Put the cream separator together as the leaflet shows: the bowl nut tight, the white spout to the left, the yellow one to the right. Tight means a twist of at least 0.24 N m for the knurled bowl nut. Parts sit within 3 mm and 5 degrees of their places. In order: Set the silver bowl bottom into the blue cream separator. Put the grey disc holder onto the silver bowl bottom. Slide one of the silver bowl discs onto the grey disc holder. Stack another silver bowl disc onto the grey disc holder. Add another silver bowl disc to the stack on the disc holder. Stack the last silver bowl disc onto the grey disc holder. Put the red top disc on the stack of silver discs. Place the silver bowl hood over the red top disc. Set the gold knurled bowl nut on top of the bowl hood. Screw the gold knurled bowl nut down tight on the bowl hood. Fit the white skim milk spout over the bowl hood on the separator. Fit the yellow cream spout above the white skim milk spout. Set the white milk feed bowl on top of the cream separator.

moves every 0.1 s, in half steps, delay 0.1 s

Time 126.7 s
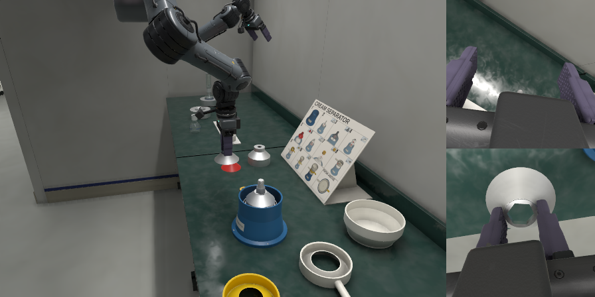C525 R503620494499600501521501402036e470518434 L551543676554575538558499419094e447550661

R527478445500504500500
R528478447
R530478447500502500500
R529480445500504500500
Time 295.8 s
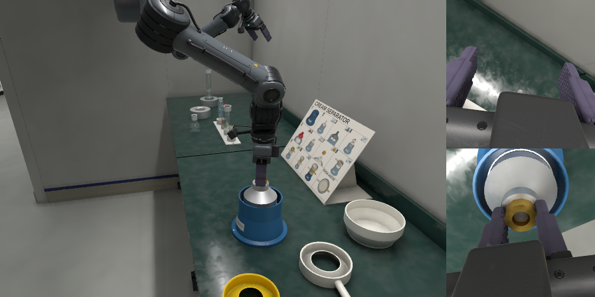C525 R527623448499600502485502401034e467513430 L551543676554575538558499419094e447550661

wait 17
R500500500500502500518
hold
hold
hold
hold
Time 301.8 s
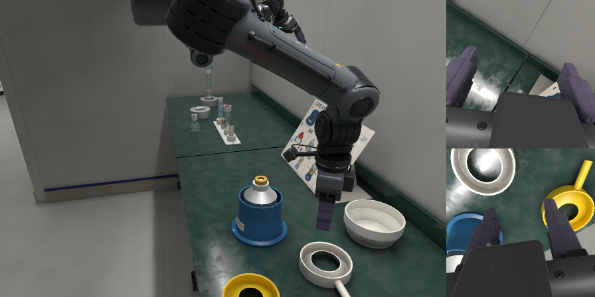C525 R555614389500600502466502406052e495507369 L580543618554575538558499418094e476550603

R500504500500502500503
R500510502500506500492
R499520504500510500500
R499528504500512500485
R498536507500516500500
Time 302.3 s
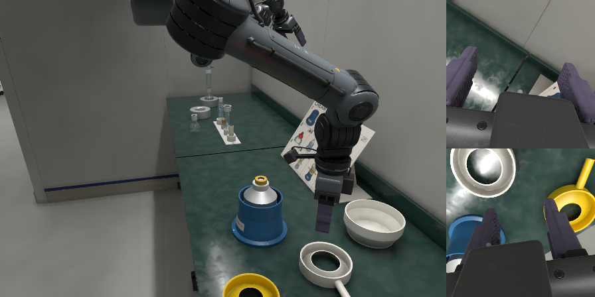C525 R555617390500600502461502408052e494511370 L580543618554575538558499418094e476550603

R498540509500520500484
R500542508500520500500
R500544506500520500492
R498544509500520500500
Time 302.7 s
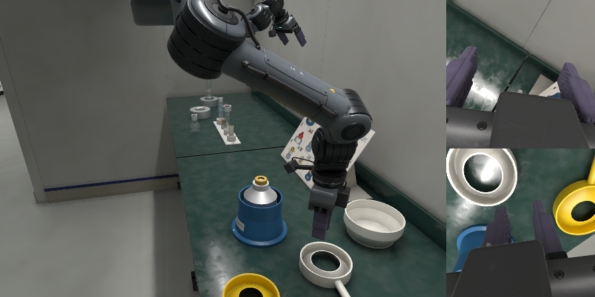C525 R554625391500600502450502414028e494517373 L580543618554575538558499418094e476550603

R498544509500520500494
R500544508500522498500
R500542508500522498500
R500544506500520500500
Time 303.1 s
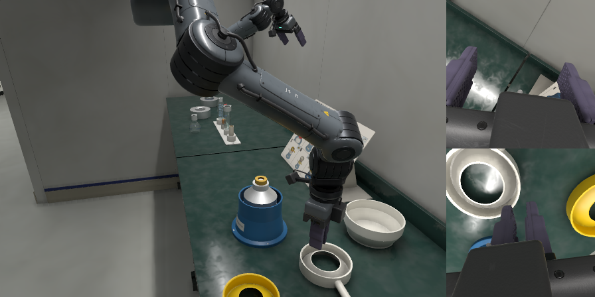C525 R554635393500600502436502423014e493525378 L580543618554575538558499418094e476550603

R501544504500518500500
R501542504498514500500
R497544503
R499544502500502498500
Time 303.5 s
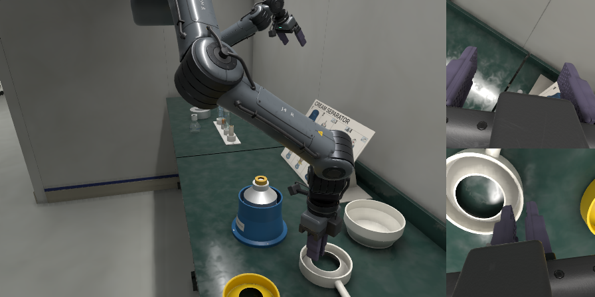C525 R554645394500600501426501432014e494532384 L580543618554575538558499418094e476550603

R500544500
R500540500500500500500
R500534502
R500528500
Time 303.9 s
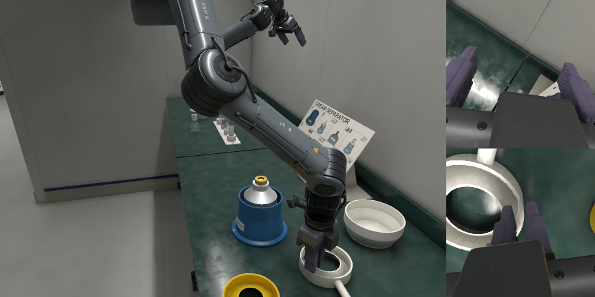C525 R553655394500600502426501433014e496537389 L580543618554575538558499418094e476550603

R498522499
R500514500
R500510500
hold
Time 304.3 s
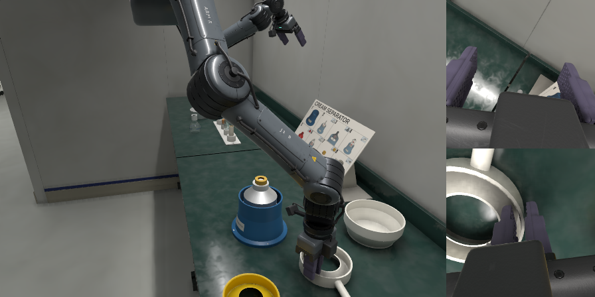C525 R553660394501600502426502433014e498539393 L580543618554575538558499418094e476550603

R500502500
hold
hold
R500500500500500500485
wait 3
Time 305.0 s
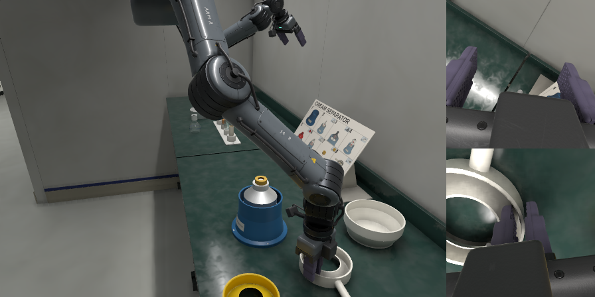C525 R553661394501600501426501433014e498540393 L580543618554575538558499418094e476550603

hold
hold
hold
hold
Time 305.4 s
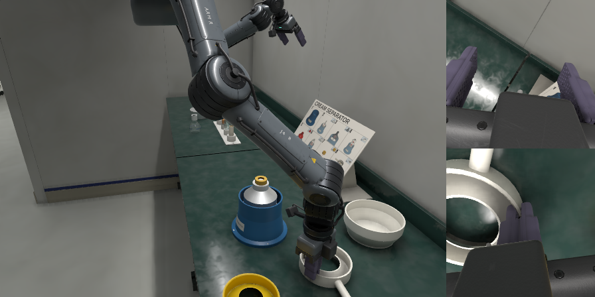C525 R553661395501600501426501433004e498540393 L580543618554575538558499418094e476550603

R500490498
R498480499
R498468500
R500456502
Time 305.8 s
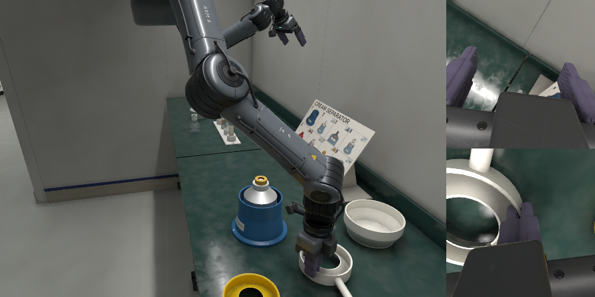C525 R553658394500600501426501433004e497539392 L580543618554575538558499418094e476550603

R500444502500498500500
R502438501500494500500
R501444504502482500500e497464466
R499456504502472500500
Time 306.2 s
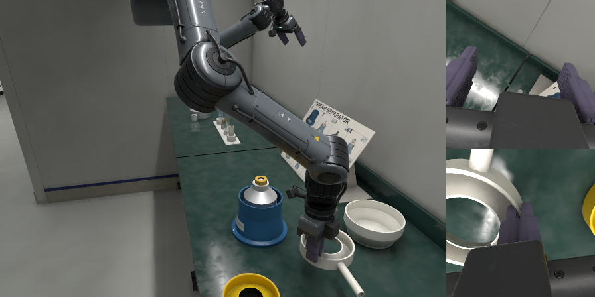C525 R553645395501600501429501430004e493533385 L580543618554575538558499418094e476550603

R498462507500466500500
R500464506500466500500
R500466506500466500500
R500466506500464500500
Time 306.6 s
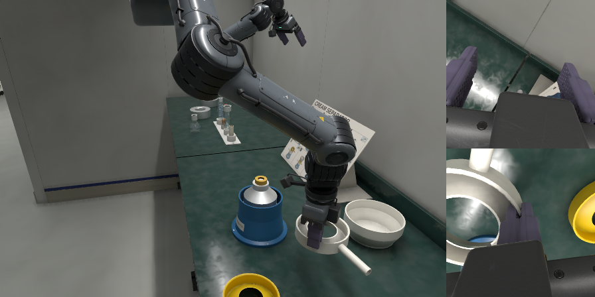C525 R553636396501600501449502414004e493526379 L580543618554575538558499418094e476550603

R498466509500464500500
R498466509500466500500
R498468509500466502500
R500466508500466502500
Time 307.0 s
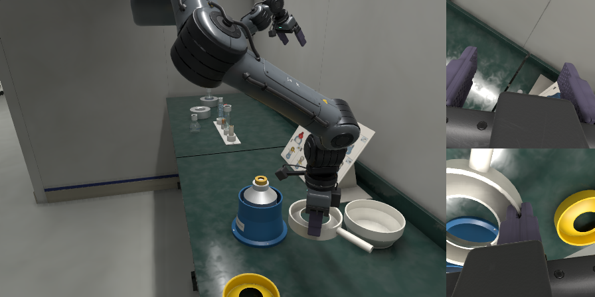C525 R553629398500600501474501403004e494520375 L580543618554575538558499418094e476550603

R500466506500466500500
R497466505500466500500
R498466507502466500500
R500466508502466500500
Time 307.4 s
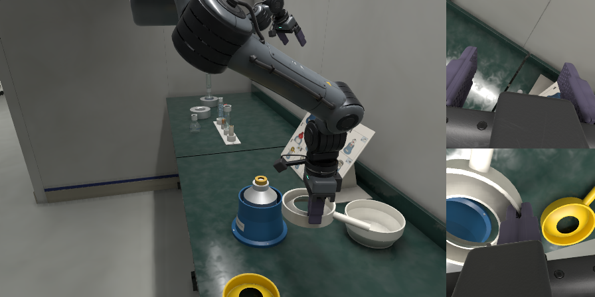C525 R553621400500600501501501400004e496514372 L580543618554575538558499418094e476550603

R498466509500466500500
R498468509500466500500
R497472511500466500500
R496478517500466500500
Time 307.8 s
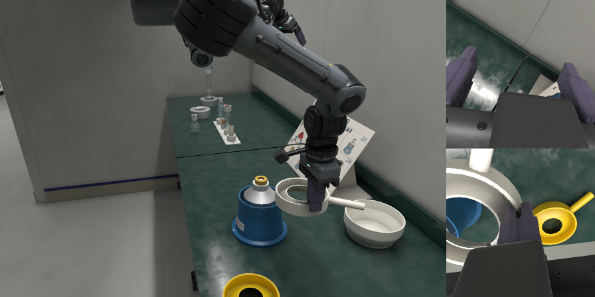C525 R553613402499600501530501405004e498506369 L580543618554575538558499418094e476550603

R496486524500466500500
R493492529500466500500
R492496531500466500500
R492500533500466500500
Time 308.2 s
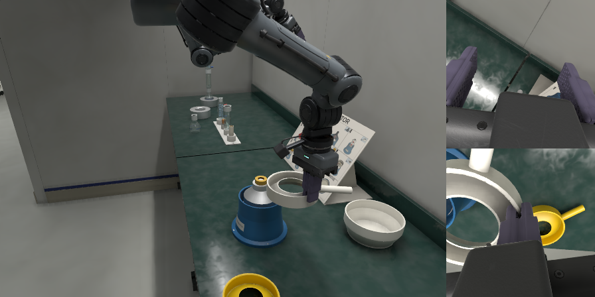C525 R551611408499600501555501416004e499506369 L580543618554575538558499418094e476550603

R492500535502466500500
R491500537502466500500
R491500535500466500500
R491500535500466500500
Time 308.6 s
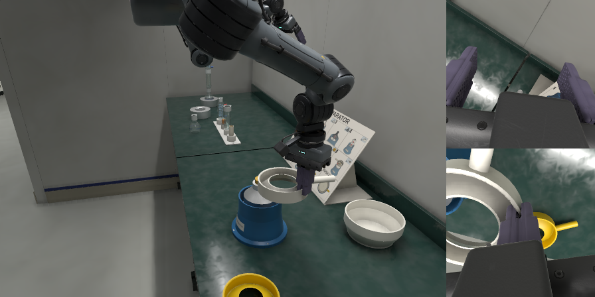C525 R550611416499600501573501431004e499509371 L580543618554575538558499418094e476550603

R491498535500464500500
R492498533500464500500
R492498535500466500500
R493500537500466500500
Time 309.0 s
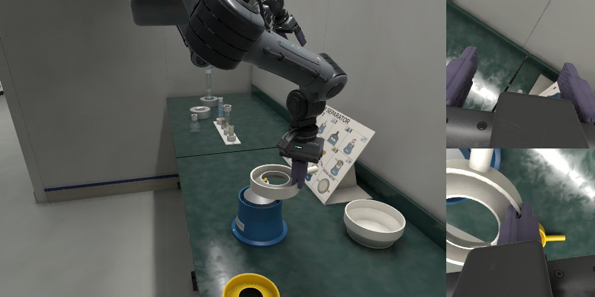C525 R548611424499600500589501454004e500512373 L580543618554575538558499418094e476550603

R493500537500466500500
R491498535500466500500
R490496534500466502500
R490498534500466502500
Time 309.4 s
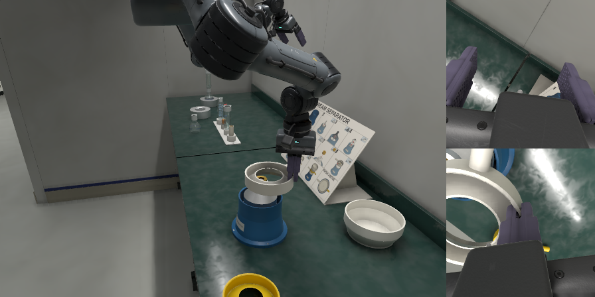C525 R545611433499600500598501482004e503518376 L580543618554575538558499418094e476550603

R491500535500466500500
R491500535500466500500e516510514
R491500535500466500500e524502512
R492498535500466500500e526502512
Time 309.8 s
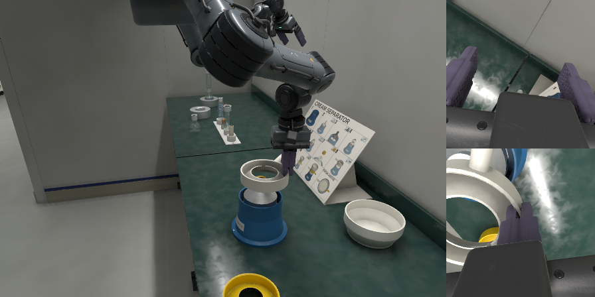C525 R544611440499600499600501506004e505521379 L580543618554575538558499419094e476550603

R491500535500466500500e526504512
R490500534500466500500e528502513
R491498535500466500500e529502515
R491498537500466502500e529504517
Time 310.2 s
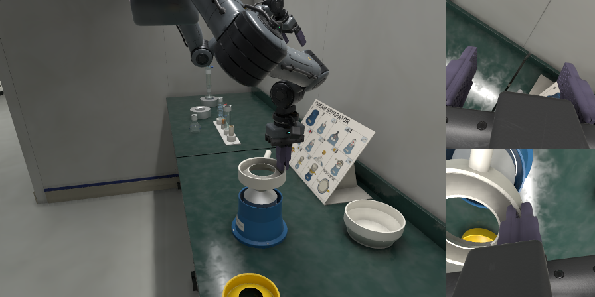C525 R541611449500600499594501535004e513521383 L580543618554575538558499419094e476550603

R491498535500466502500e530504519
R494500533500466500500e530502519
R493500531500468500500e529500517
R494500526500474500500e527496516
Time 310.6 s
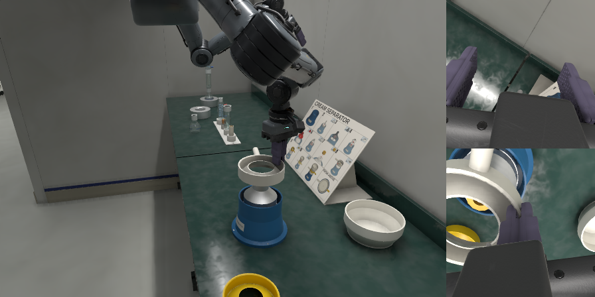C525 R539611456499600499583501556004e518522386 L580543618554575538558499419094e476550603

R495500520500478500500
R496500516500482500500e517498510
R497500511500488500500
R500498506500492500500e514494505
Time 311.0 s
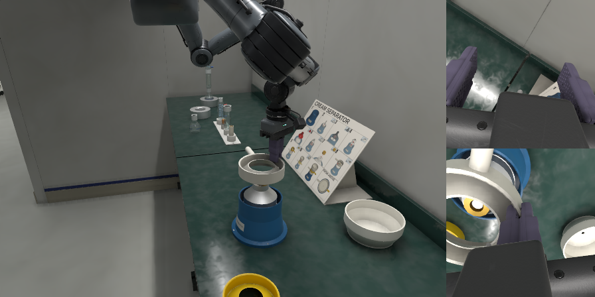C525 R538611460500600499573501568004e523522390 L580543618554575538558499419094e476550603

hold
hold
hold
R498502500
R498506500
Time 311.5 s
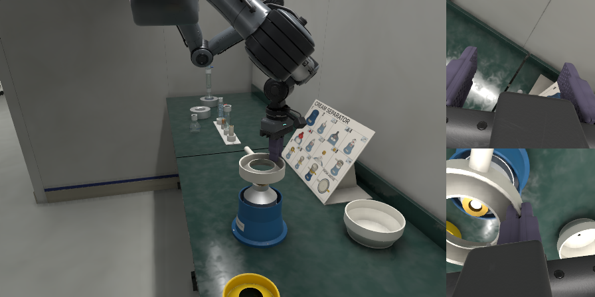C525 R538611461500600499571501570004e524521390 L580543618554575538558499418094e476550603

R500512500
R502518500
R500522498500502500500
R500526500
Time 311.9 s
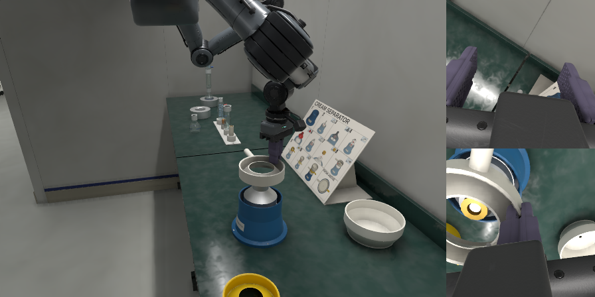C525 R538613461500600499571501570004e524522390 L580543618554575538558499418094e476550603

R500526500
R500526502
R500526500500502500500
R498526499
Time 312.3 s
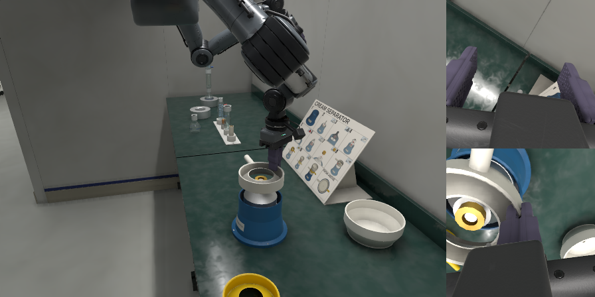C525 R538620461500600499572501569004e522525391 L580543618554575538558499418094e476550603

R498524499
R500522500
R502518500500502500500
R502512500
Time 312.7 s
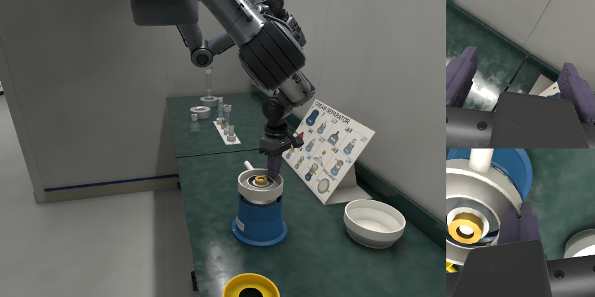C525 R538625461500600499573501569004e521526392 L580543618554575538558499418094e476550603

R500508500
R500506502
hold
hold
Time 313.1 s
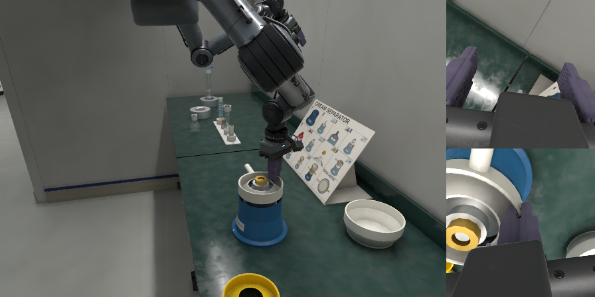C525 R538627461500600499573501568004e521527393 L580543618554575538558499418094e476550603

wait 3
R500502498
R500504498
R500504500
R500504500
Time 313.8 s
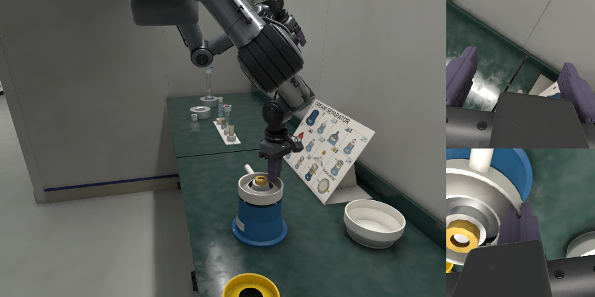C525 R538628461500600499573501568004e521527393 L580543618554575538558499418094e476550603

R500504500
hold
R500502500
R502504500
